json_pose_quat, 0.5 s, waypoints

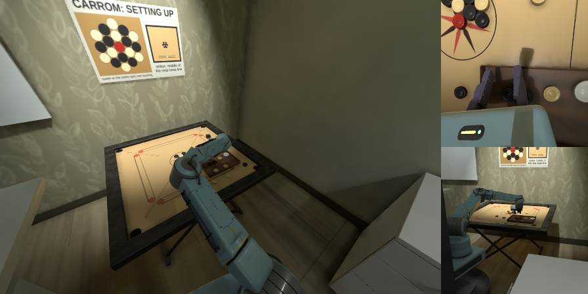R 765 -50 551, 59 28 -75, 42 -91 0, 37. Base. Camera 22 152 1128, 77 -30 -56, -36 -93 0
{"arm": {"position": [0.765, -0.050, 0.551], "rotation": [0.077, -0.915, -0.202, -0.342], "gripper": 0.037}, "base": [0.000, 0.000, 0.000]}

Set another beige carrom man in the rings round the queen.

{"arm": {"position": [0.659, -0.148, 0.544], "rotation": [0.036, -0.942, -0.109, -0.316]}}
